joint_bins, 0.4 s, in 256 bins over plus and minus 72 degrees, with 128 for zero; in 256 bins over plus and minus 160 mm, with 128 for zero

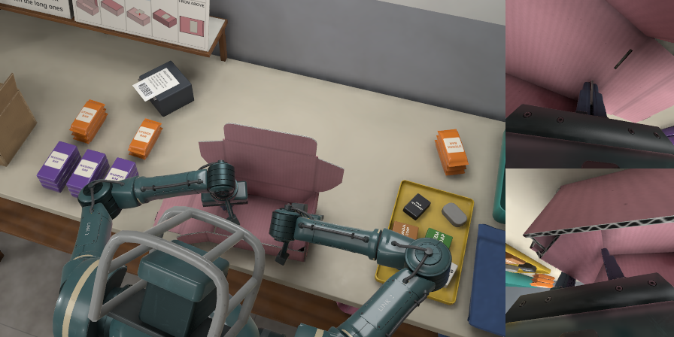R joints 94 32 -101 121 53 -89 86, 464 -108 43, 56 -13 -82, -5 98 -19, 43. L joints 67 28 -68 108 59 -106 91, 459 105 17, 22 9 -97, -37 93 0, 2. Torso joints 254. Base. Camera -224 -235 1305, 52 20 -83, 32 -95 -3

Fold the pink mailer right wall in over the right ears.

129 128 129 128 129 127 128 66 128 128 128 128 128 128 128 0 128 128 128 128
